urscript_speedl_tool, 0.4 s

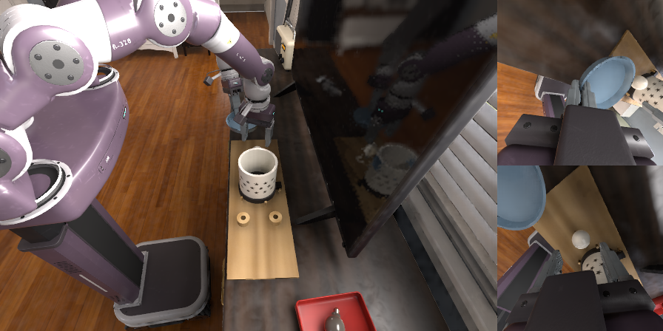R 20 506 571, 0 100 0, 93 0 -36, 67. L -49 541 766, 17 91 -38, 38 -41 -83, 7. Base. Camera 1540, -1 74 67, 100 1 0

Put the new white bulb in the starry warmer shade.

speedl(in_tool([0.004, 0.008, 0.078, 0.00, -0.01, 0.00]), a=5) # right
rq_move(89) # right
speedl(in_tool([0.000, 0.000, 0.000, 0.00, 0.00, 0.00]), a=5) # left
rq_move(242) # left
set_base([0.000, 0.000, 0.000])
